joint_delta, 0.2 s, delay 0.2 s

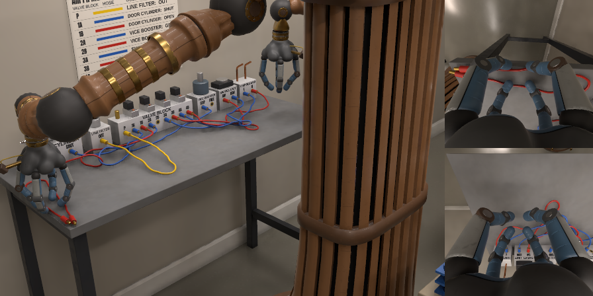R joints 75 87 -108 124 75 -75 6, 532 -380 139, 5 0 -100, 70 71 3, 33, tips 0 -26 179, 27 0 179, 0 27 179, -27 0 179. L joints 85 70 -106 99 68 -78 -113, 551 565 18, 0 0 -100, 66 75 0, 48, tips 0 35 179, 36 3 179, 0 -33 179, -35 0 179. Torso joints 384. Base. Camera -836 1109 766, 69 -60 -40, -67 -74 -4

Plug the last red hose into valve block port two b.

R501500499500499501499501t500499500i500500500m500500499r500500500 L507483489559469481639505t500499500i498499499m500495502r499498501 B500500501
